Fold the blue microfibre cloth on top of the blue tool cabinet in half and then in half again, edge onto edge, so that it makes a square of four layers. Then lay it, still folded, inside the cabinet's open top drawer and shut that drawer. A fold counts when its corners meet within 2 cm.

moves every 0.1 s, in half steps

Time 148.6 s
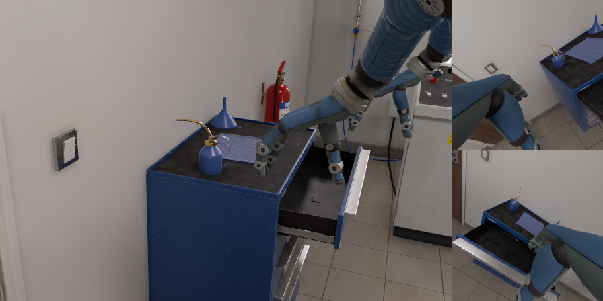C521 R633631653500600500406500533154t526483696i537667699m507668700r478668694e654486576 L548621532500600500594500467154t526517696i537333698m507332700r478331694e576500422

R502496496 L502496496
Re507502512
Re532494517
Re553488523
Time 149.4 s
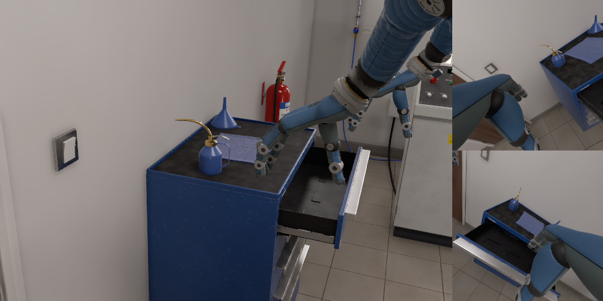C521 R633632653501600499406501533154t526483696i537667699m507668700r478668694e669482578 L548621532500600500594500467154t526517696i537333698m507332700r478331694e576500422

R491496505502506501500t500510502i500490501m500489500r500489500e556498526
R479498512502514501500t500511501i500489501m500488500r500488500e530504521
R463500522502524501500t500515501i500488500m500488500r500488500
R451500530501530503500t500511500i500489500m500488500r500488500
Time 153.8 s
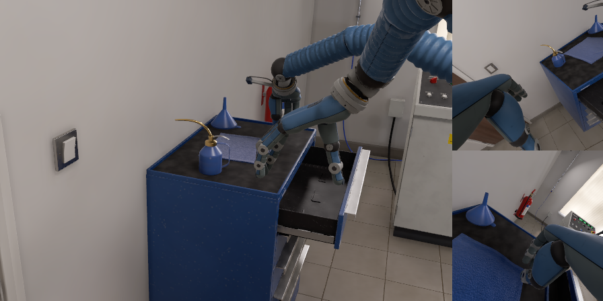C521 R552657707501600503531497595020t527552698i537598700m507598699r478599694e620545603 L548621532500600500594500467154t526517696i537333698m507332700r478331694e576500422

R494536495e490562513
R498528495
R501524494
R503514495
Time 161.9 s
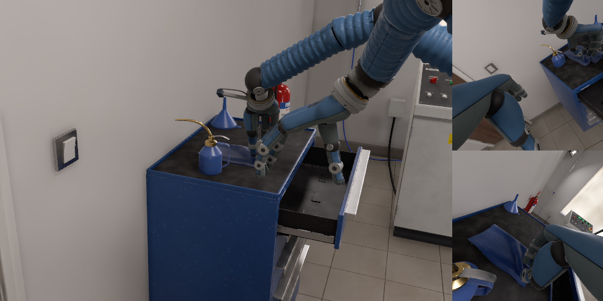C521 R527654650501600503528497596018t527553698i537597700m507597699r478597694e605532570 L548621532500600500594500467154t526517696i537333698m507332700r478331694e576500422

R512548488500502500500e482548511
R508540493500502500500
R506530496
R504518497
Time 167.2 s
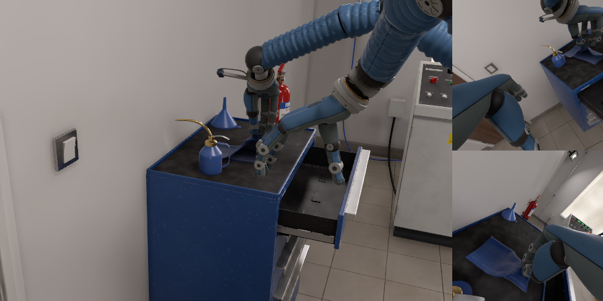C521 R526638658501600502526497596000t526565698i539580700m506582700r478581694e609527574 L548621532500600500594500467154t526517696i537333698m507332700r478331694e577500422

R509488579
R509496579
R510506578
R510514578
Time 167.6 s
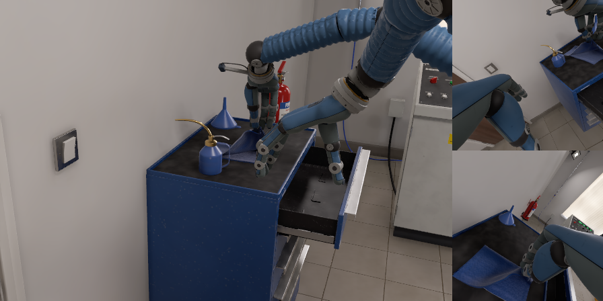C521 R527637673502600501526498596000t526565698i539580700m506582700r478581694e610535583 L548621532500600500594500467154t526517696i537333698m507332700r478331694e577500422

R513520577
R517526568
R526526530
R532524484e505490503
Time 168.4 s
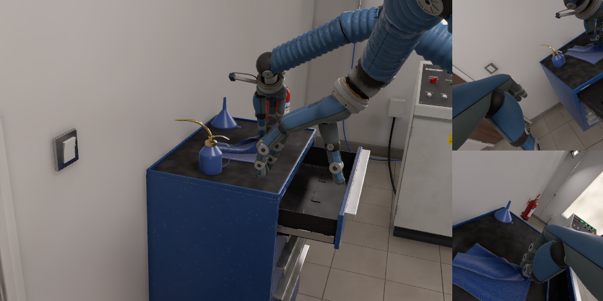C521 R535646674500600503526497597000t526565698i539580700m506582700r478581694e613530584 L548621532500600500594500467154t526517696i537333698m507332700r478331694e576500422

R521530422
R520532423
R517526431
R515520445
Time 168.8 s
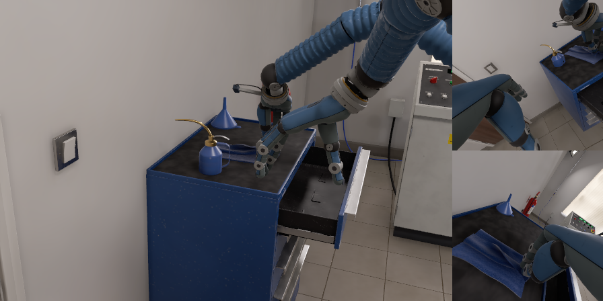C521 R538652662500600503526497597000t526565698i539580700m506582700r478581694e611525575 L548621532500600500594499467154t526517696i537333698m507332700r478331694e576500422

R510510465
hold
hold
hold
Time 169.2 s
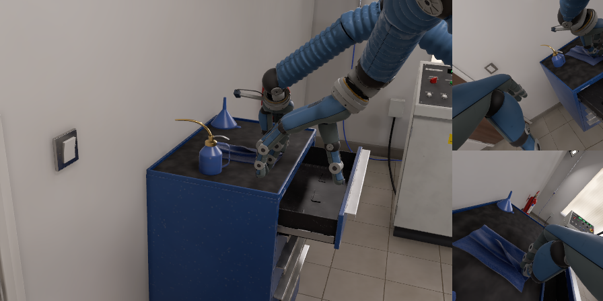C521 R539654658501600503526497597000t526565698i539580700m506582700r478581694e610525573 L548621532500600500594500467154t526517696i537333698m507332700r478331694e576500422

hold
hold
hold
hold
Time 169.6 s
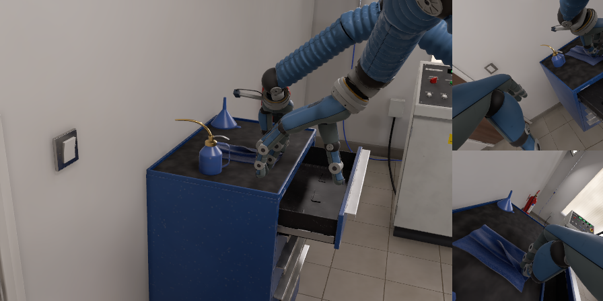C521 R539654658501600502526497597000t526565698i539580700m506582700r478581694e610525573 L548621532500600500594500467154t526517696i537333698m507332700r478331694e576500422

R500496496
hold
hold
hold
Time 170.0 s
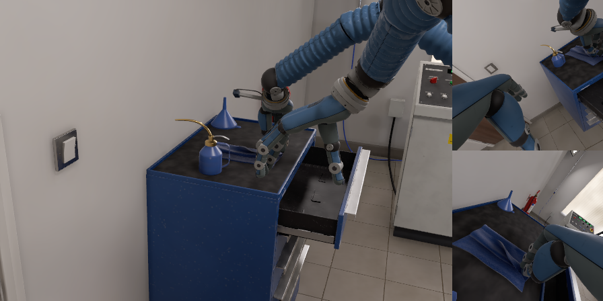C521 R539654658501600502526498596000t526565698i539580700m506582700r478581694e610525573 L548621532500600500594500467154t526517696i537333698m507332700r478331694e576500422

R487486490500504500500
R469478486500506500500e484538510
R450470479500508500500e475550506
R440470477500506500500e470560504
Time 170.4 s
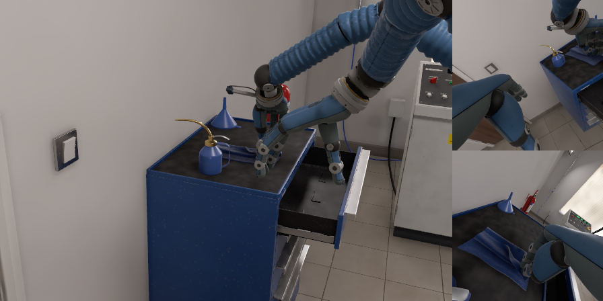C521 R533651656501600502530498595000t526565698i539580700m506582700r478581694e609527573 L548621532500600500594500467154t526517696i537333698m507332700r478331694e576500422

R437476475500506500500e465568499
R435482474e466572497
R443488476e467572500
R454492481e472568503
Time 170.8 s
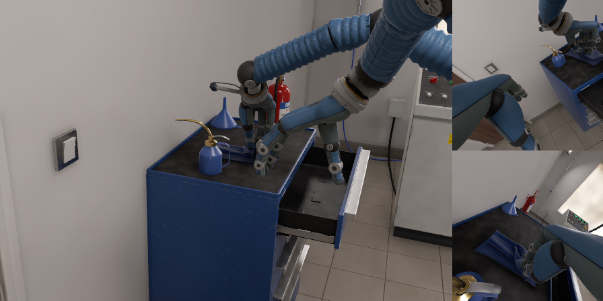C521 R522648652502600502532497595000t526565698i539580700m506582700r478581694e604535572 L548621532500600500594500467154t526517696i537333698m507332700r478331694e576500422

R473494487
hold
hold
hold
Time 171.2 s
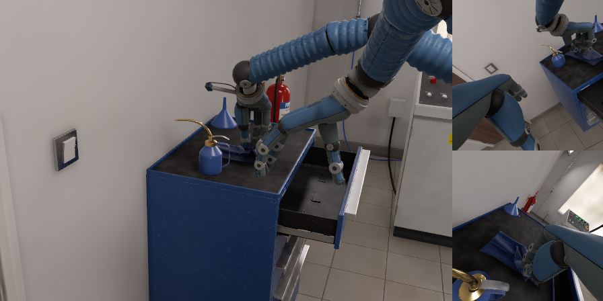C521 R519648651501600502532498595000t526565698i539580700m506582700r478581694e602538571 L548621532500600500594500467154t526517696i537333698m507332700r478331694e577500422

hold
hold
R502496496502500501500
hold
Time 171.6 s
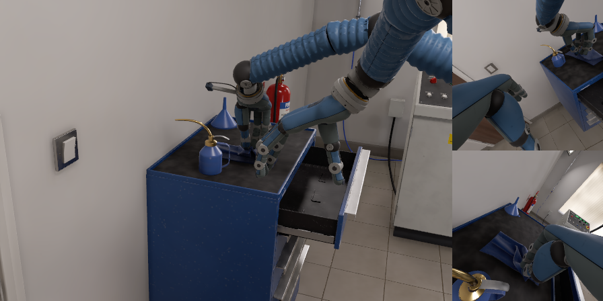C521 R519648651501600502532497595000t526565698i539580700m506582700r478581694e603538571 L548621532500600500594500467154t526517696i537333698m507332700r478331694e577500422

R503494495
hold
hold
R501488487
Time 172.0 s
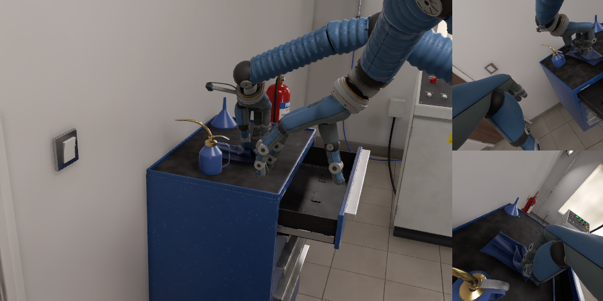C521 R519648651501600503532497595000t526565698i539580700m506582700r478581694e602538571 L548621532500600500594500467154t526517696i537333698m507332700r478331694e576500422

R498480475
R498470462
R497464454
R499466455
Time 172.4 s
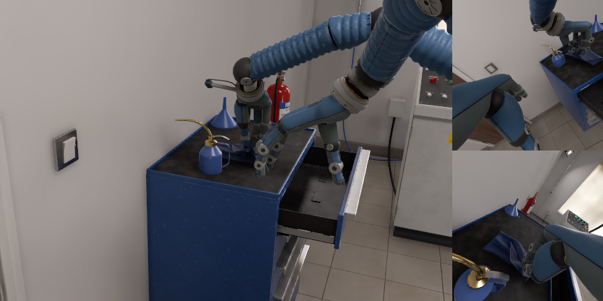C521 R518644645500600503532497595000t526565698i539580700m506582700r478581694e603534567 L548621532500600500594500467154t526517696i537333698m507332700r478331694e576500422

R498470462
R499480473
hold
hold
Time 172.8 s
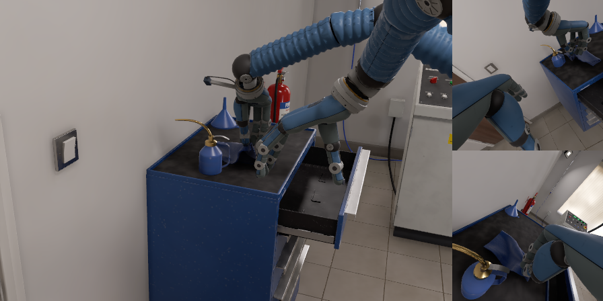C521 R518641641501600503532497595000t526565698i539580700m506582700r478581694e603531564 L548621532500600500594500467154t526517696i537333698m507332700r478331694e576500422

hold
hold
hold
hold
R509488513
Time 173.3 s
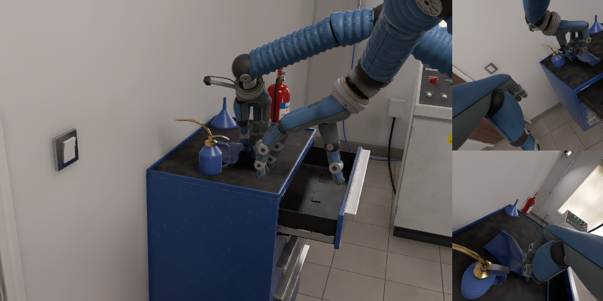C521 R518641641501600503532497595000t526565698i539580700m506582700r478581694e603531565 L548621532500600500594500467154t526517696i537333698m507332700r478331694e577500422

R516482532
R522474552
R525474560
R523478564e508530550
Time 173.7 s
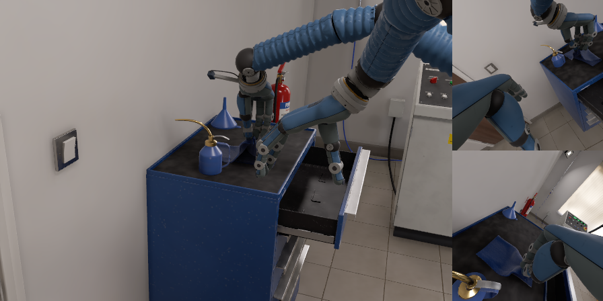C521 R521638650501600502532497595000t526565698i539580700m506582700r478581694e605531569 L548621532500600500594500467154t526517696i537333698m507332700r478331694e577500422

R523486564
R521494565
R518500566
R516508565
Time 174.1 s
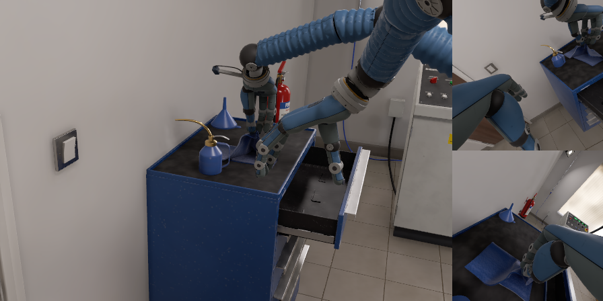C521 R524637663501600502532498595000t526565698i539580700m506582700r478581694e607533576 L548621532500600500594500467154t526517696i537333698m507332700r478331694e577500422

R517516563
R517526559
R517532554
R516536541
